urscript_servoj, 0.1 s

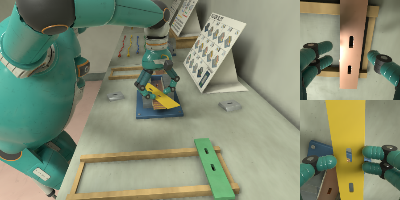R joints -33 127 64 115 -68 79 32, 413 -291 100, 0 0 -100, -96 -29 0, 32, tips 0 -26 130, 12 23 131, -12 23 131. L joints 109 74 -76 105 -81 87 50, 502 226 62, 0 0 -100, 99 -11 0, 49, tips 0 33 146, 12 -32 146, -12 -33 147. Torso joints 401. Base. Camera 305 -941 401, 11 90 -43, 99 -15 -5
servoj([-0.5807, 2.2163, 1.1140, 2.0119, -1.1807, 1.3749, 0.5521]) # right
rq_move(190) # right
set_thumb([0.000, -0.026, 0.130]) # right
set_index([0.012, 0.023, 0.131]) # right
set_middle([-0.012, 0.023, 0.131]) # right
servoj([1.8977, 1.2859, -1.3317, 1.8384, -1.4149, 1.5238, 0.8724]) # left
rq_move(156) # left
set_thumb([0.000, 0.033, 0.146]) # left
set_index([0.012, -0.032, 0.146]) # left
set_middle([-0.012, -0.033, 0.147]) # left
set_torso([0.401])
set_base([0.000, 0.000, 0.0000])

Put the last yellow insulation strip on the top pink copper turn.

servoj([-0.5927, 2.2588, 1.1253, 2.0048, -1.1694, 1.3517, 0.7141]) # right
rq_move(220) # right
set_thumb([0.000, -0.023, 0.129]) # right
set_index([0.012, 0.021, 0.130]) # right
set_middle([-0.012, 0.021, 0.129]) # right
servoj([1.8957, 1.2852, -1.3324, 1.8374, -1.4154, 1.5222, 0.8715]) # left
set_thumb([0.000, 0.034, 0.146]) # left
set_base([0.000, 0.000, -0.0003])
